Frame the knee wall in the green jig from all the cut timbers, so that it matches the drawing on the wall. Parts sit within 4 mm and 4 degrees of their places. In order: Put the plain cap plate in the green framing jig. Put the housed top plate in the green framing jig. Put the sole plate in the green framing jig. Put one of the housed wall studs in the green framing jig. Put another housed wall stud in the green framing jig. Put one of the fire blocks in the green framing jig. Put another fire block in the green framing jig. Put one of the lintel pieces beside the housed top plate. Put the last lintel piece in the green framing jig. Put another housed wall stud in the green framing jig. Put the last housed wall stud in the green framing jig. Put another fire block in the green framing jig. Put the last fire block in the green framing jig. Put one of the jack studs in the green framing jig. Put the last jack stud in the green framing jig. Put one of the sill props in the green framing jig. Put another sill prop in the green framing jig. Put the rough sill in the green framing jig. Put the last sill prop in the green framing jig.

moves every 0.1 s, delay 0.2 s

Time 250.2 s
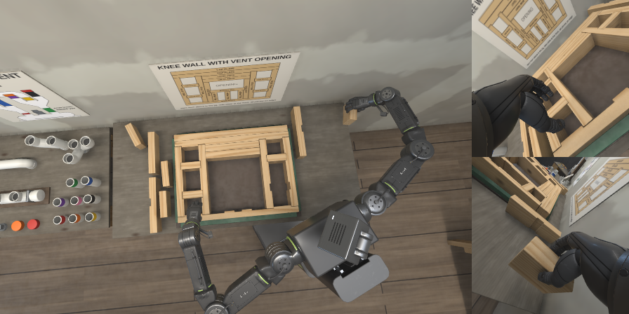C578 R652820376499600500400499500032t513516604i518561605m503561605r489560602l477559592e692763307 L459805246501600500501500400048t513491604i518430605m503431605r490430602l477428592e485768154

R459498457500478503500
R459499456500478503500
R459498456500477503500
R459497457499477503500
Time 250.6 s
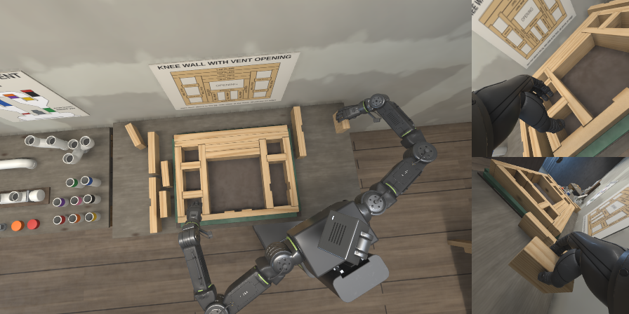C578 R640820364497600501402497478032t512516604i518561605m503561605r489560602l477559592e693763306 L459805246501600500501500400048t513491604i518430605m503431605r490430602l477428592e485768154

R459498458499477503500
R459499457499477503500e490500512
R459499458499477504500e488498514
R460499459498477504500e484500516
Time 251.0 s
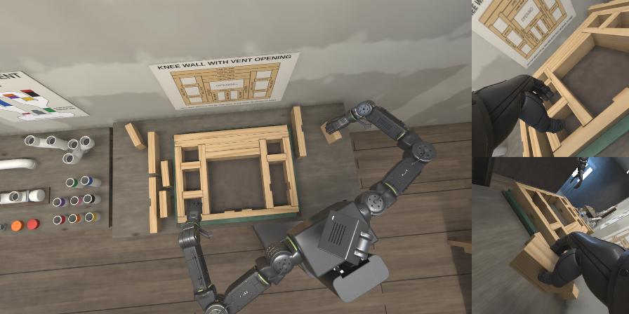C578 R625820349494600499412495453032t512516604i518561605m503561605r489560602l477559592e692764307 L459805246501600500501500400048t513491604i518430605m503431605r490430602l477428592e485768154

R460498459498478504500
R460497459498478504500
R461497460498478504500
R461498460497478504500
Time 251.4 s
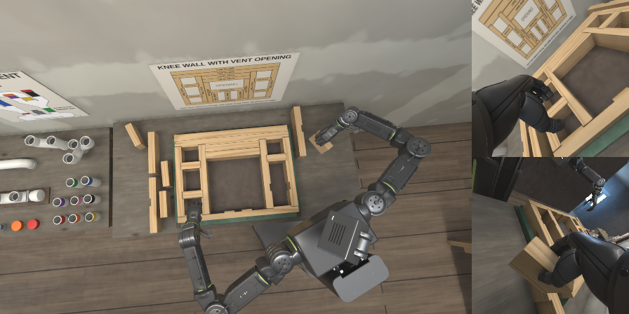C578 R609820333491599495430490429032t512516604i518561605m503561605r489560602l477559592e686764313 L459805246501600500501500400048t513491604i518430605m503431605r490430602l477428592e485769154

R462499460497478504500
R462498460496478505500e463505523
R462498459496478505500e461505522
R462499458495478504500e456505522
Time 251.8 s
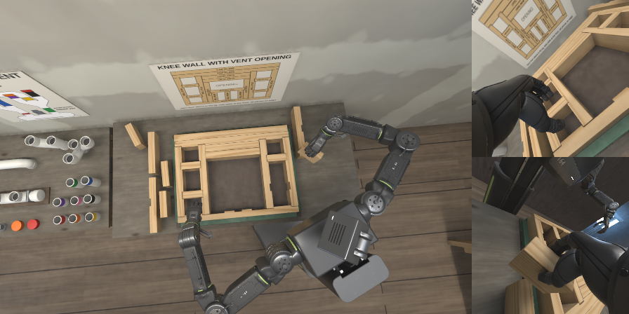C578 R595820319488599490452485413032t512516604i518561605m503561605r489560602l477559592e675766321 L459805246501600500501500400048t513491604i518430605m503431605r490430602l477428592e485769154

R461500458495478504500e450507521
R460500459495478504500
R460500460495478503500
R461499460495478503500
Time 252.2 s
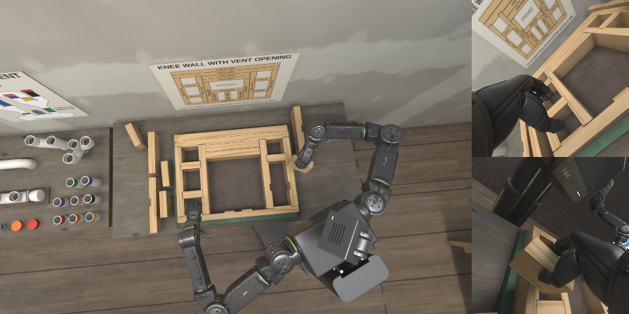C578 R581820305488597481478478405032t512516604i518561605m503561605r489560602l477559592e658768328 L459805246501600500501500400048t513491604i518430605m503431605r490430602l477428592e485769154

R462499461495479503500e438511507
R464500463495481503500e439505503
R472501470496485502500e449497501
R481500479498489501500e462497499
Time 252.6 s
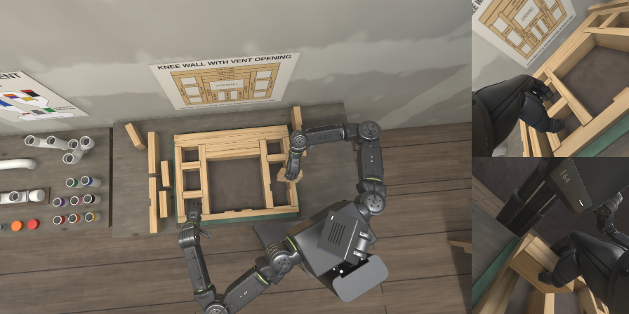C578 R569820293491596473501473404032t512516604i518561605m503561605r489560602l477559592e642772331 L459805246501600500501500400048t513491604i518430605m503431605r490430602l477428592e485769154

R491499489e479498499
Re491500499
R501499499
hold
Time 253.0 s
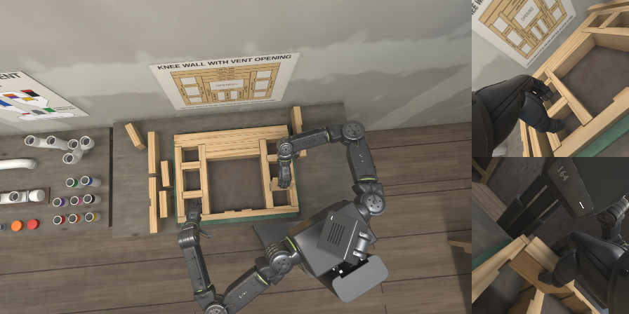C578 R560820284495595469516470406032t512516604i518561605m503561605r489560602l477559592e627771331 L459805246501600500501500400048t513491604i518430605m503431605r490430602l477428592e485769154

hold
hold
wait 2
R502499500t501537485m501489496r501494498l499498500
hold
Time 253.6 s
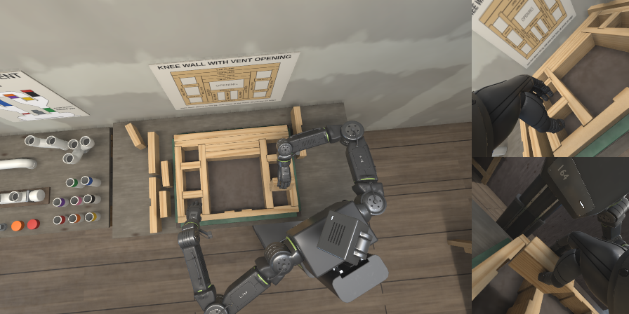C578 R560820284494595469516470406032t512516604i518561605m503561605r489560602l477559592e627771331 L459805246501600500501500400048t513491604i518430605m503431605r490430602l477428592e485768154

hold
R505501502499499502500
R507503504499499503500
R507506504
R504508502t502537485i499479494m500489496r501495499l500497500
R502510500
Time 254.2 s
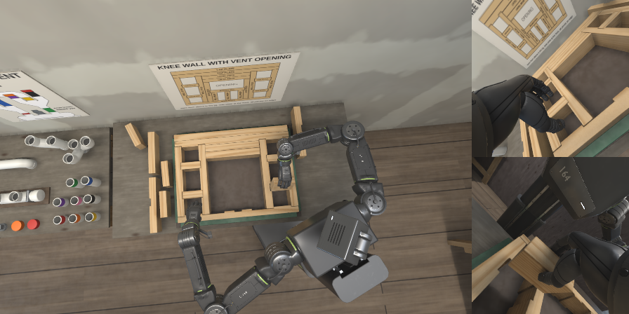C578 R561821284493594468518469406032t512516604i518561605m504561605r489560602l477559592e629772331 L459805246501600500501500400048t513491604i518430605m503431605r490430602l477428592e485768154

R501510500
R501509500e498501500
R502508499
R503505499
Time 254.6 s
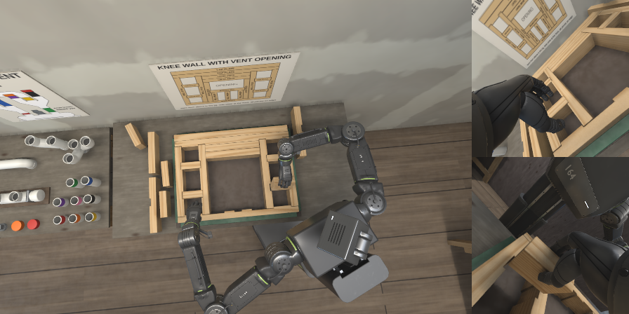C578 R562825285492594468518469406032t512516604i517561605m504560605r490560602l477559592e629774331 L459805246501600500501500400048t513491604i518430605m503431605r490430602l477428592e485768154

R505502500l501497499
R506500500
R505500500
R502501500500500497500
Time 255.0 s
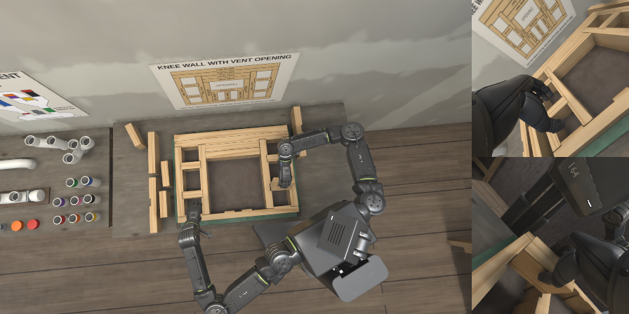C578 R562826285492594468518469406032t512516604i517561605m504560605r490560602l477559592e629774331 L459805246501600500501500400048t513491604i518430605m503431605r490430602l477428592e485769154

R498502500500500494500
R496503499501500492500
R495503500501500492500e481494499
R497502501e483492499
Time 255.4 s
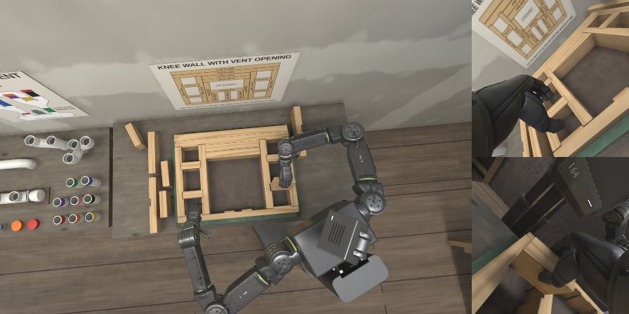C578 R563827285496595468517469406032t512516604i517561605m503560605r490560602l477559591e627774331 L459805246501600500501500400048t513491604i518430605m503431605r490430602l477428592e485769154

R498501504501500497500e489490500
R500500505e494494500
R500500505501500500500e496496500
R500500499506500501500
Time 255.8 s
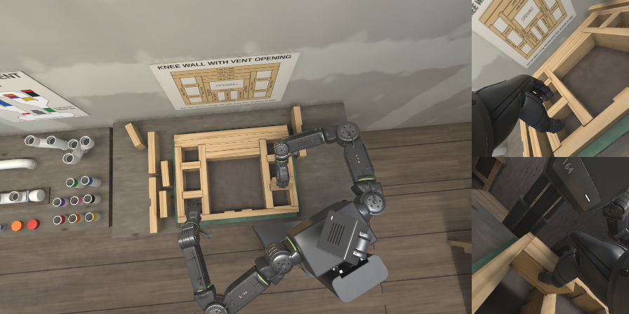C578 R561828286502595469515469406032t512516604i517561605m503560605r490560602l477559591e623772331 L459805246501600500501500400048t513491604i518430605m503431605r490430602l477428592e485769154

R501500494512500501500
R502501489516500502500
R502503488517500502500
R503504487518500502500
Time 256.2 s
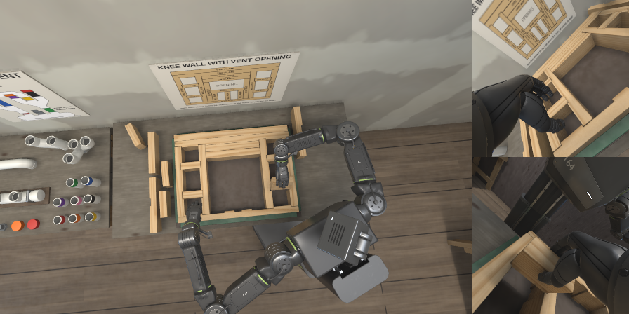C578 R561828285501597476515476404032t512516604i517561605m503561605r490560602l477558591e623768331 L459805246501600500501500400048t513491604i518430605m503431605r490430602l477428592e485768154

R503504488517500502500
R503502492512500502500
hold
hold
